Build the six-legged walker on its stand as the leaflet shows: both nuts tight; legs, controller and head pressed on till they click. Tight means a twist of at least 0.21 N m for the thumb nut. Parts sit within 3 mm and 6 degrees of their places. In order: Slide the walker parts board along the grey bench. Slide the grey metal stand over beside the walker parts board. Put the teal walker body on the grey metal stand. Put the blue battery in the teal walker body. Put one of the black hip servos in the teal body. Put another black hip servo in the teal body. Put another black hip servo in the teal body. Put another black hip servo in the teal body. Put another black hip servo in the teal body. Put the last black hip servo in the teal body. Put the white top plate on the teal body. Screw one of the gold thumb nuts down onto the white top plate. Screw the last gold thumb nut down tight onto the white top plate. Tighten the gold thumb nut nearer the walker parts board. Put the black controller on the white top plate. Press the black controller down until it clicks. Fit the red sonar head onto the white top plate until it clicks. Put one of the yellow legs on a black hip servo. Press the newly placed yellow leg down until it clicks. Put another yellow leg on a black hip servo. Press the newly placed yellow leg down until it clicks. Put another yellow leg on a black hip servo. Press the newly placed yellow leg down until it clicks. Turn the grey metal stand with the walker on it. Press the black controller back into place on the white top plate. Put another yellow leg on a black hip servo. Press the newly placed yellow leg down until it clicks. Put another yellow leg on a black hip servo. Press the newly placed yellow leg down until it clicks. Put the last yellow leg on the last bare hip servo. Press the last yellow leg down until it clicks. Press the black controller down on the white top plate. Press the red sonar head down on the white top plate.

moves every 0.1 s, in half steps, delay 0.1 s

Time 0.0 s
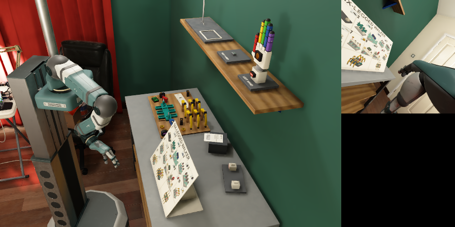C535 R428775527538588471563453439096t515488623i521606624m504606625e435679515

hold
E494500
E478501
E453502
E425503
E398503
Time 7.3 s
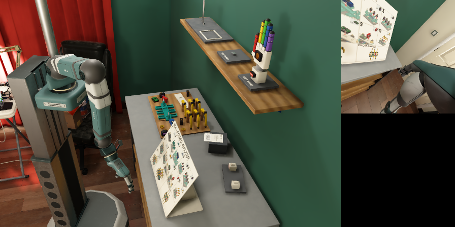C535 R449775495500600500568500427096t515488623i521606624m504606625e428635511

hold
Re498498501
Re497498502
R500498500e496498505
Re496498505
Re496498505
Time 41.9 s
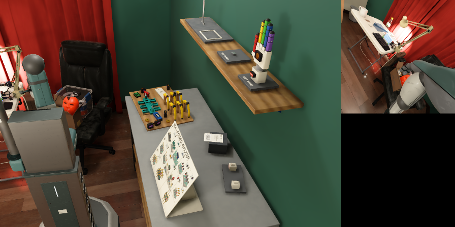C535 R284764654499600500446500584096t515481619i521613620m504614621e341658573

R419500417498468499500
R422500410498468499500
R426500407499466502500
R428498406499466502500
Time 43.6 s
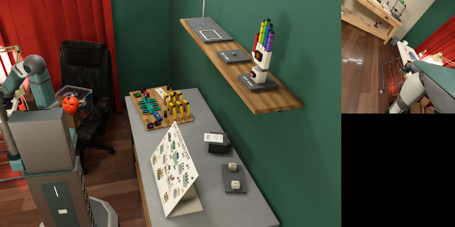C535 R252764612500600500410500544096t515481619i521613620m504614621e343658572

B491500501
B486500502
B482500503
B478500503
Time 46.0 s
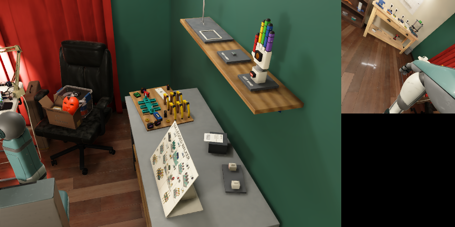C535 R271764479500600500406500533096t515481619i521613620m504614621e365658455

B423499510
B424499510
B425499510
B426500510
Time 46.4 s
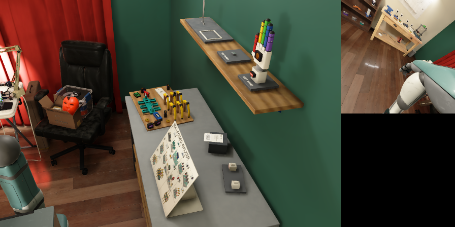C535 R279764445500600500405500530096t515481619i521613620m504614621e374658423

B427500510
B428499511
B429499511
B432499509
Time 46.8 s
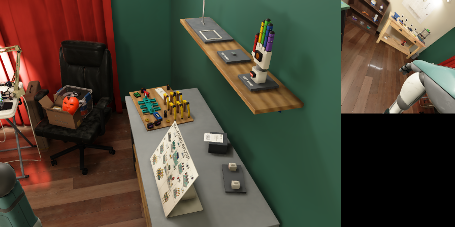C535 R288764412500600500404500527096t515481619i521613620m504614621e383658393

B434500509
B436500508
B439500509
B443499509
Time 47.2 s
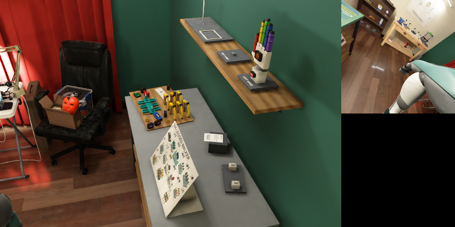C535 R296764382500600500403500524096t515481619i521613620m504614621e392658366

B445499509
B449500507
B453500505
B457500506
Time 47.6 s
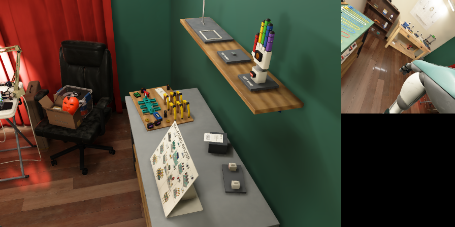C535 R304764359500600500402500522096t515481619i521613620m504614621e400658343

B460500506
B464500506
B469500505
B473500504
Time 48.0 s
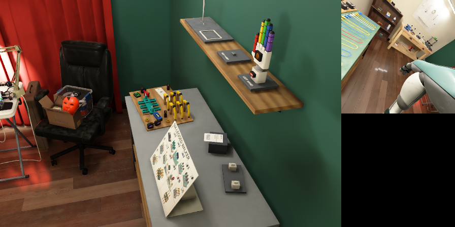C535 R310764341500600500402500520096t515481619i521613620m504614621e407658327

B478500503
B482500503
B487500502
B491500502
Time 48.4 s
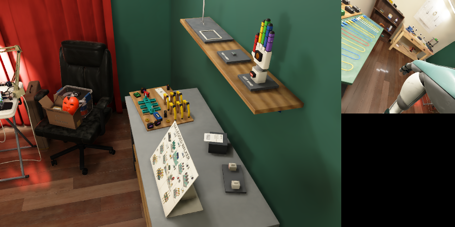C535 R313764332500600500402500520096t515481619i521613620m504614621e410658318

hold
B499500498
B500500493
B500500487
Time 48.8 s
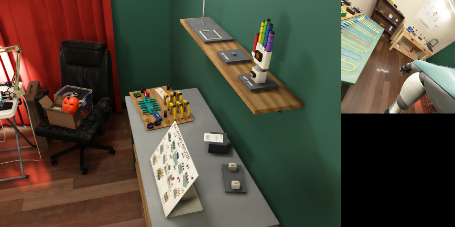C535 R313764331500600500402500520096t515481619i521613620m504614621e411658316

B500500481
B500500475
B500500469
R502500501 B500500464
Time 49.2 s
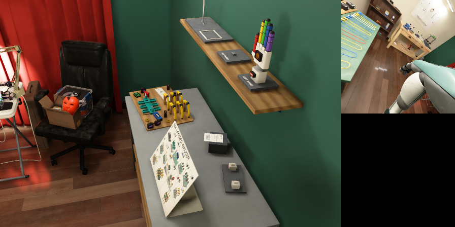C535 R315764337500600500403500526096t515481619i521613620m504614621e412658316

B500500459
B500500453
B500500448
B500500444
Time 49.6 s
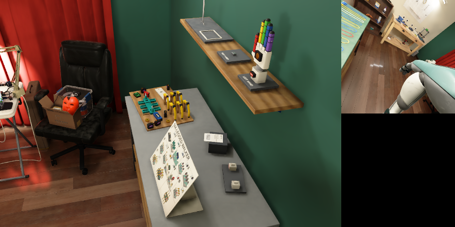C535 R321764350500600500408500538096t515481619i521613620m504614621e414658316

B500500440
B500500435
B500500431
R501500502 B500500428
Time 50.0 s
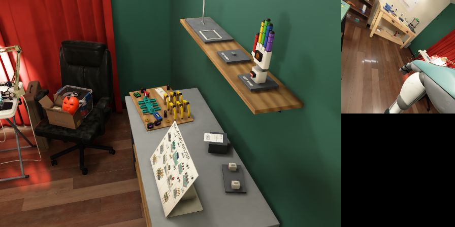C535 R331764367500600500416500554096t515481619i521613620m504614621e416658316

B500500425
B500500422
B500500420
B500500417
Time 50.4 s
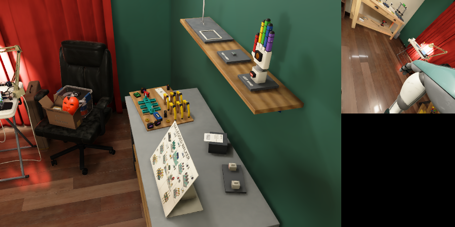C535 R348764384500600500431500572096t515481619i521613620m504614621e419658316

B500500416
B500500414
B500500413
B500500412
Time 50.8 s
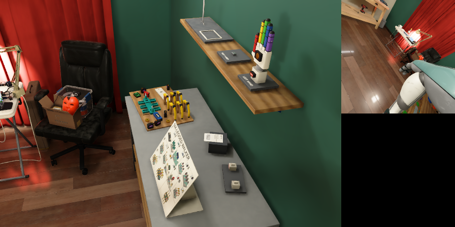C535 R371764399500600500451500587096t515481619i521613620m504614621e423658314

B500500412
B500500413
B500500414
B500500415
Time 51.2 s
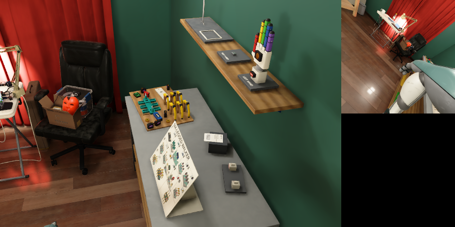C535 R397764407500600500475500597096t515481619i521613620m504614621e426658312

B500500416
B500500418
B500500421
B500500423
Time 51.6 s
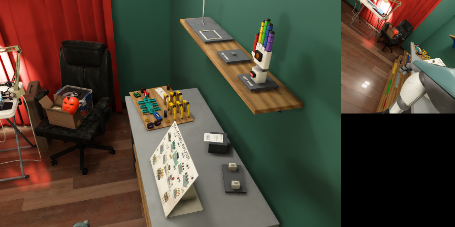C535 R424764408500600500500500600096t515481619i521613620m504614621e428658309

B500500427
B500500431
B500500434
R500498500 B500500438
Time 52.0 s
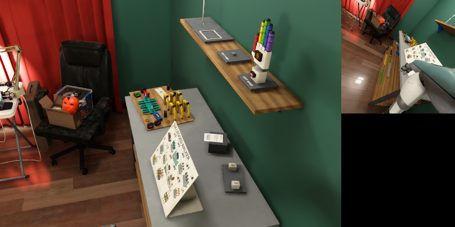C535 R446764404500600500521500598096t515481619i521613620m504614621e429658307

B500500442
B500500447
B500500452
B500500457
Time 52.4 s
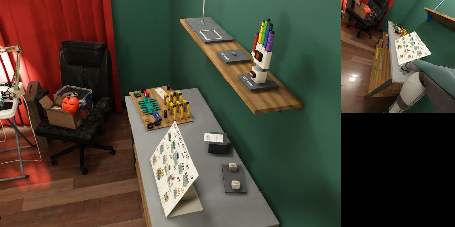C535 R463764397500600500537500593096t515481619i521613620m504614621e430658304

B500500463
B500500468
R498500499 B500500473
B500500479
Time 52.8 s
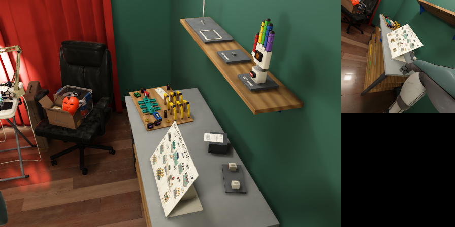C535 R473764392500600500547500588096t515481619i521613620m504614621e430658302

R500500500 B500500485
R499500502 B500500491
hold
R500500500
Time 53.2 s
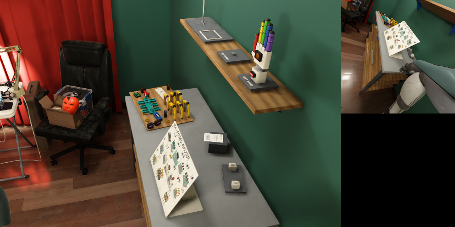C535 R476764389500600500550500586096t515481619i521613620m504614621e430658302

hold
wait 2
B504500502
B510500504
B517500507
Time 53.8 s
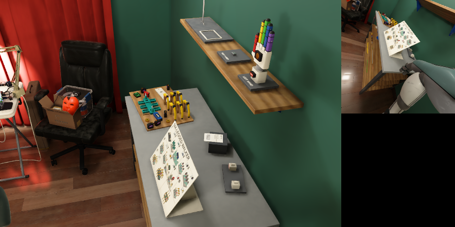C535 R476764390500600500550500586096t515481619i521613620m504614621e430658302

B524500511
B531500515
B537501518
B542501520
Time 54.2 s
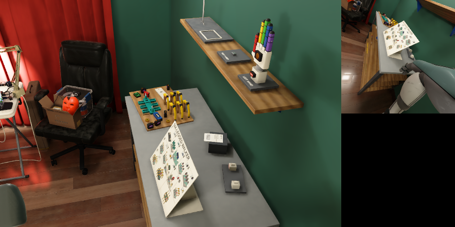C535 R484764392500600500548500588096t515481619i521613620m504614621e440658303

B548501521
B553501523
B558501525
R499500502 B562502527
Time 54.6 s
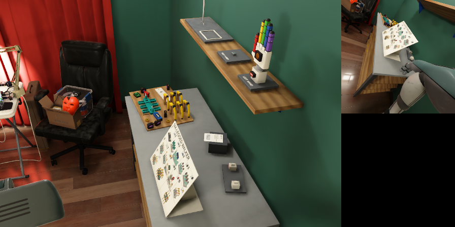C535 R498764398500600500542500591096t515481619i521613620m504614621e460658307

B565502530
B569502530
B571502531
B572502532
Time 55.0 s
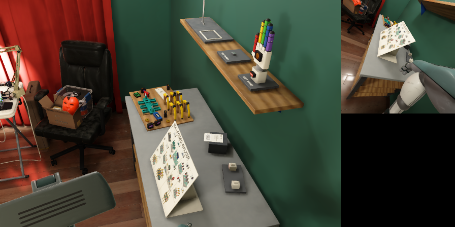C535 R517764408500600500534500594096t515481619i521613620m504614621e487658314

B574502533
R500500500 B574502533
B573502533
B572502532
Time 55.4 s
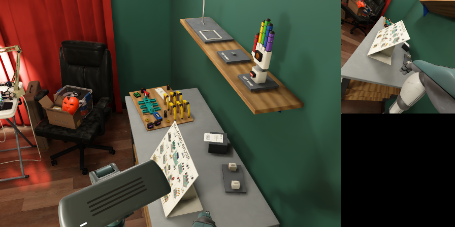C535 R537764422500600500524500597096t515481619i521613620m504614621e517658324

B571502532
B568502531
B566502530
B563502528
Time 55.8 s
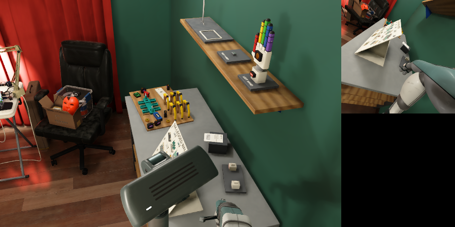C535 R556764436500600500515500599096t515481619i521613620m504614621e545658338

B559502526
B553502523
B548501520
B543501517
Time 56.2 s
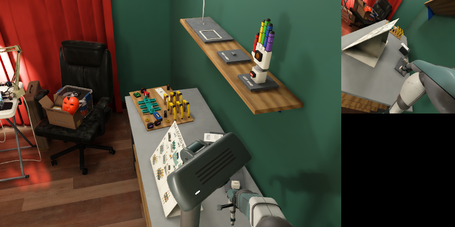C535 R569764450500600500507500600096t515481619i521613620m504614621e567658351

R501500499 B538501516
B531501514
B525501510
B518501507
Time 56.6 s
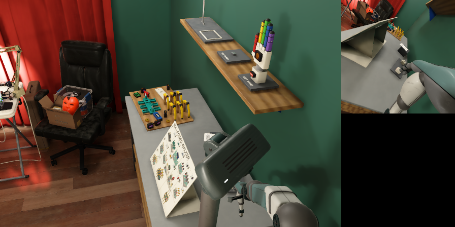C535 R578764459500600500502500600096t515481619i521613620m504614621e581658360

B511501504
hold
hold
hold
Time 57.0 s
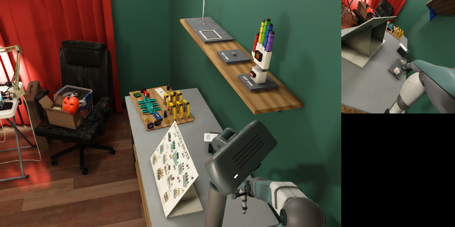C535 R582764462500600500501500600096t515481619i521613620m504614621e585658363

hold
hold
B500500500 E505500
E519501
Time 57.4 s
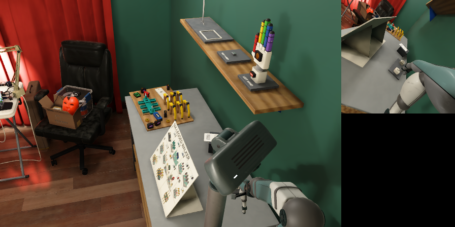C535 R581764462500600500501500600096t515481619i521613620m504614621e585658363

E542503
E570506
E597509
E621511
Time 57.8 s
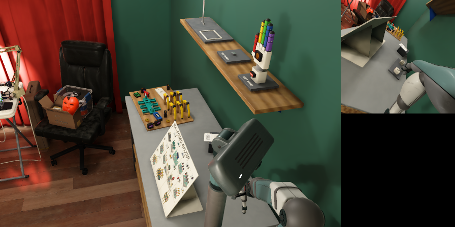C535 R581764462500600500501500600096t515481619i521613620m504614621e585658363

E642513
E659514
E670515
E676515
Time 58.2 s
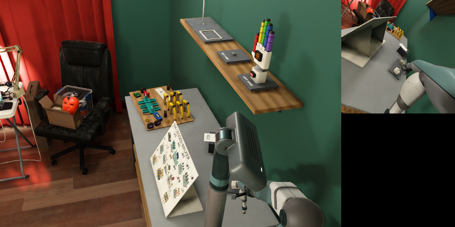C535 R581764462500600500501500600096t515481619i521613620m504614621e585658363

E676515
E671515
E661515
E645513
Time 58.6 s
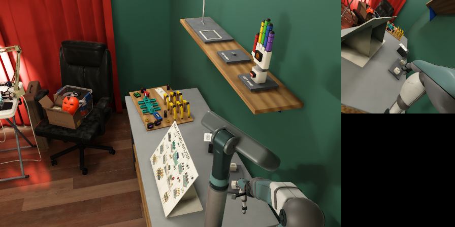C535 R581764462500600500501500600096t515481619i521613620m504614621e585658363

E626511
E601509
E574507
E545504
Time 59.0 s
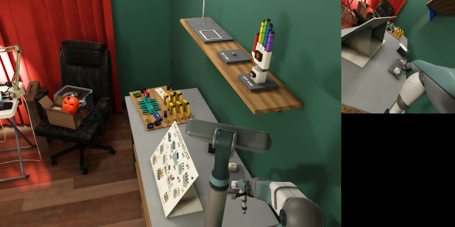C535 R581764462500600500501500600096t515481619i521613620m504614621e585658363

hold
hold
hold
hold
